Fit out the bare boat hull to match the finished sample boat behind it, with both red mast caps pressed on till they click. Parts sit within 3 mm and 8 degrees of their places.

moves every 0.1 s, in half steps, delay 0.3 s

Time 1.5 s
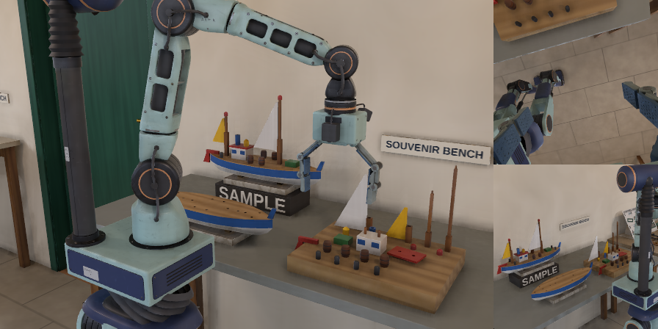C515 R546583504500600501582500443138e463489523

hold
B501498500
B504492500
B508485500
B511478500
B513473499
B515469499
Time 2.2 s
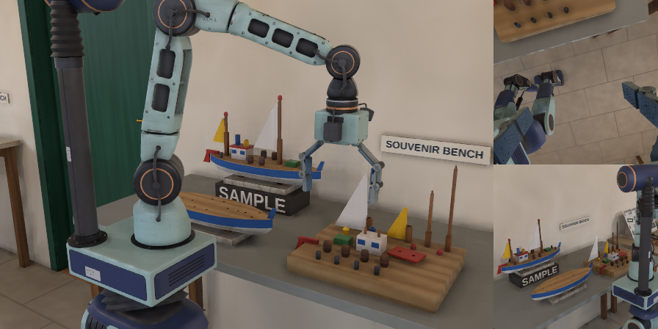C515 R549583504501600501582500443138e467489523

B516467500
B516468500
B515470500
B513474499
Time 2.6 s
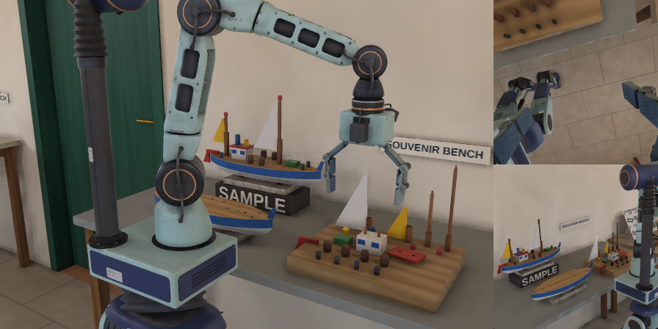C515 R563583502500600501582500443138e481489521

B511479500
B507486500
B503494500
hold
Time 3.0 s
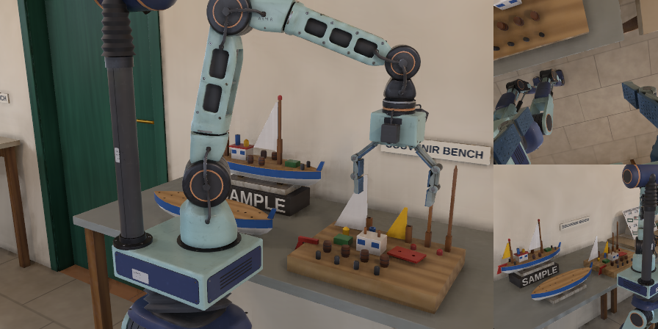C515 R576583500500600501582501442138e494489519

hold
hold
hold
hold
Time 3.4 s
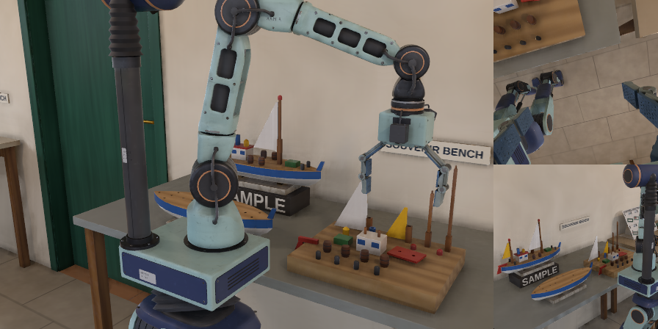C515 R578583500500600501582500442138e495489519

hold
R500492500e500492500
R500476500e500476500
R500462500e500462500
R500458500e500458500
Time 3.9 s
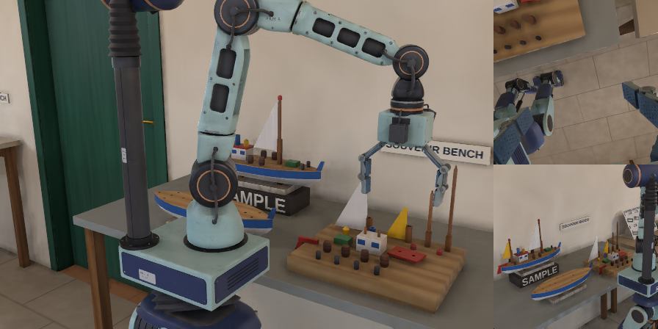C515 R578582500500600501582500442138e495488519

R500464500e502462500
R500478500e502474500
hold
hold
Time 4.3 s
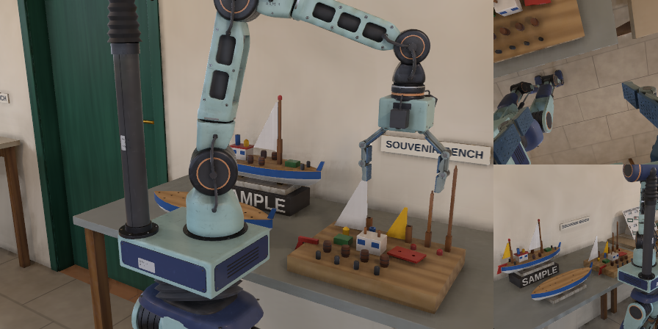C515 R578574500500600501582500442138e495480519

hold
hold
hold
R498508515
R496520532500496500500
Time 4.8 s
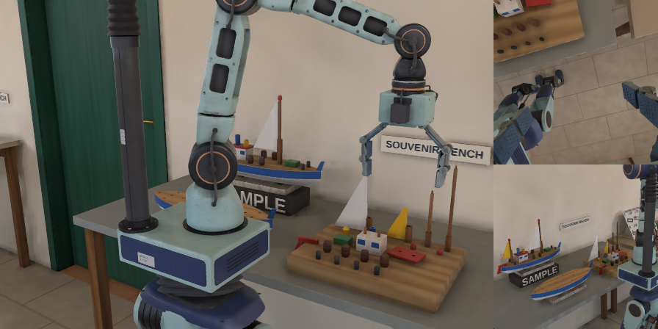C515 R578573500500600501582500442138e495479519

R494530551500484500500
R492536560500472500494
R492538566500464500500
R492538566500464500484
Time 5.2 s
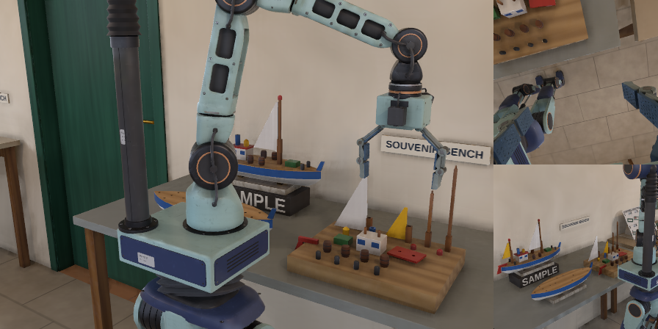C515 R577577506500600501584500447138e495478519

R492540566500464500500
R491542564502464500483
R493540564502464500500
R493540564500464500484
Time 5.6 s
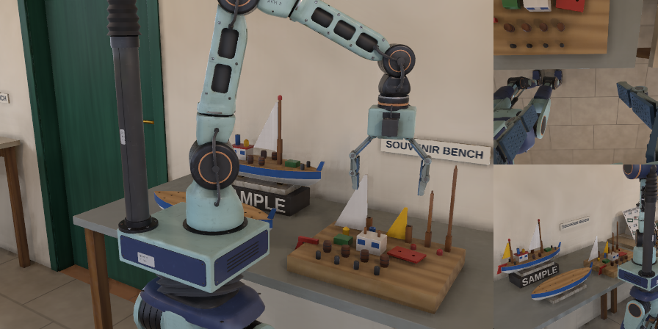C515 R575586520500600500596500471120e495479521

R492540566500464500500
R490540568502464500483
R489540565502464500500
R489540565502464500483
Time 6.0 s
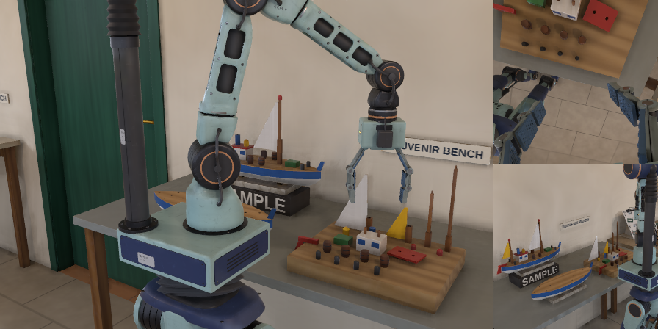C515 R573595534499600500600501498099e499479524

R492540566500464500500
R491542564500464500484
R491542564502464500500
R491542564502464500484
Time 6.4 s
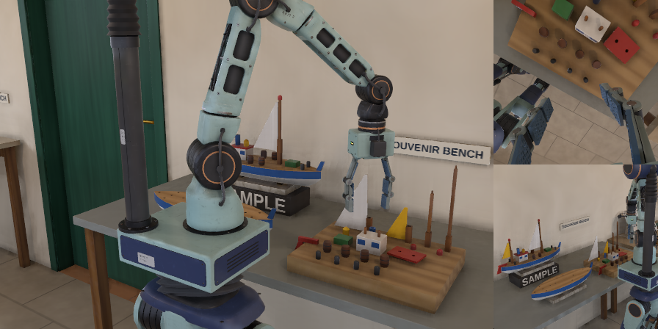C515 R571603548499600500597501525076e504481528

R493540562502464500500
R491542564502464500492
R491540564500464500500
R493538564500464500500
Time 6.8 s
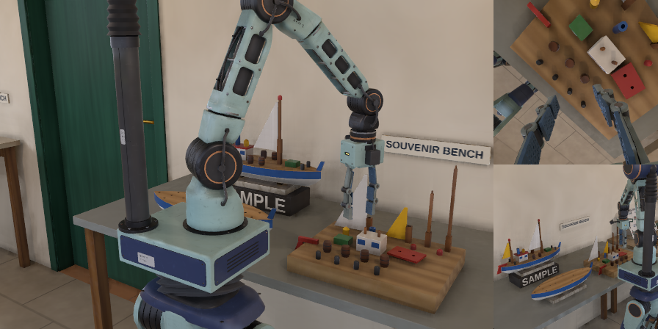C515 R569613562499600501586501551055e511484533

R494540565502464500500
R493544564502466500500
R493546562502472500500
R494548559502482500500
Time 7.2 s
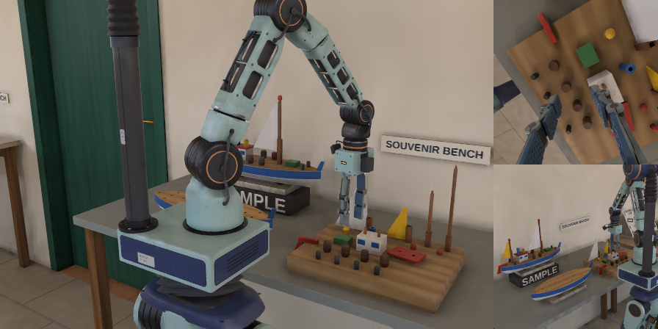C515 R568622576498600500569501572052e519489540

R494544543502490500500
R496538526
R498522509
R500510502
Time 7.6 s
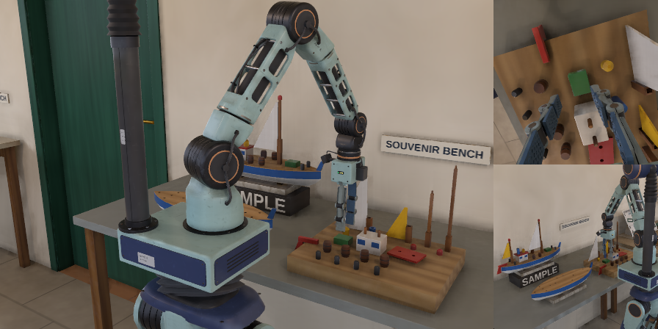C515 R566632588498600500557501582052e526495548

R500504500
hold
hold
R500500498
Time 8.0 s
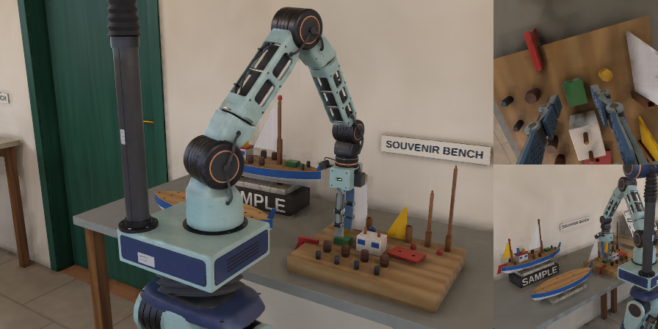C515 R566635589499600501557500582052e527497550

hold
R500500500
R500502500
R500514500498500499500
R500526500
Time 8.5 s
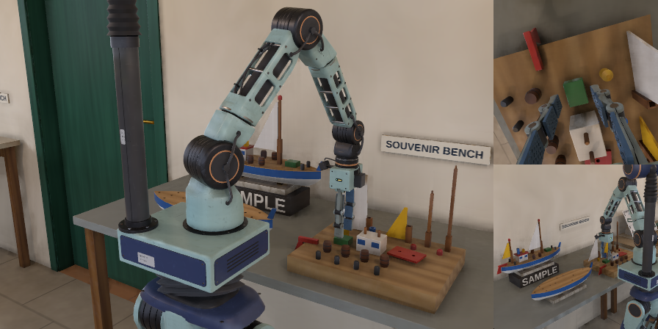C515 R566635589499600501557500582052e527497550

R500530502
R502528500
R502518500
hold
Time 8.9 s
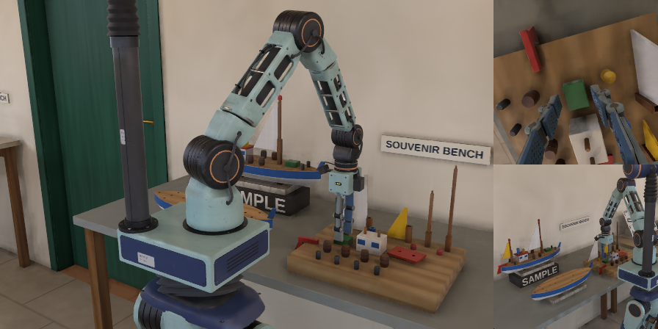C515 R566640589499600500557501582052e529499552

hold
R498498500500500500473
hold
R500500500
